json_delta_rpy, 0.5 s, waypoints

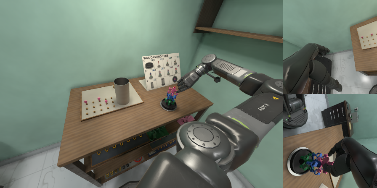R 215 -614 172, 49 1 -87, -5 100 -2, 14, tips 16 27 124, 16 67 126, 6 44 64, -10 42 58, -22 41 52. L 367 50 510, 0 1 -100, -100 0 0, 96, tips 15 12 123, 21 -106 124, 4 -106 125, -13 -107 122, -28 -104 102. Head -49 37. Camera 95 -68 531, 48 -60 -64, -75 -66 6

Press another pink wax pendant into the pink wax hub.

{"right": {"position": {"x": 0.6, "y": -0.4, "z": 12.3}, "grip": 0.15, "thumb": {"thumb_x": -1.0, "thumb_y": -1.4, "thumb_z": -0.1}, "index": {"index_x": -0.3, "index_y": 0.6, "index_z": 0.1}, "middle": {"middle_x": 0.0, "middle_y": -0.5, "middle_z": 7.4}, "ring": {"ring_x": 0.0, "ring_y": -1.3, "ring_z": 7.2}, "little": {"little_x": 1.1, "little_y": -1.9, "little_z": 5.6}}, "left": {"position": {"x": 0.0, "y": -0.1, "z": 0.0}}}
